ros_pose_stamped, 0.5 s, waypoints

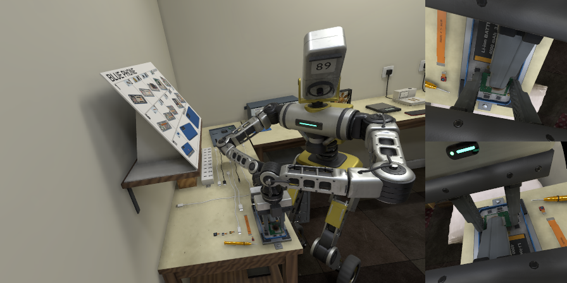R 468 70 38, 52 71 -47, 81 -59 0, 0. L 479 86 31, 0 0 -100, -80 59 0, 41. Base. Camera 899 425 612, -51 -75 -41, -77 62 -17
right_pose: {position: {x: 0.4684, y: 0.0705, z: 0.0380}, orientation: {x: -0.764, y: -0.388, z: -0.461, w: 0.232}}
right_gripper: {position: 0.0000}
left_pose: {position: {x: 0.4792, y: 0.0856, z: 0.0310}, orientation: {x: -0.450, y: 0.893, z: 0.002, w: 0.000}}
left_gripper: {position: 0.0414}
base: {forward: 0.0000, left: 0.0000, turn_left: 0.000}

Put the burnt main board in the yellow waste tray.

right_pose: {position: {x: 0.4572, y: 0.0564, z: 0.0440}, orientation: {x: -0.763, y: -0.388, z: -0.461, w: 0.233}}
right_gripper: {position: 0.0170}
left_pose: {position: {x: 0.4808, y: 0.0844, z: 0.0370}, orientation: {x: -0.451, y: 0.893, z: -0.003, w: 0.002}}
left_gripper: {position: 0.0390}
base: {forward: -0.0001, left: 0.0000, turn_left: 0.000}
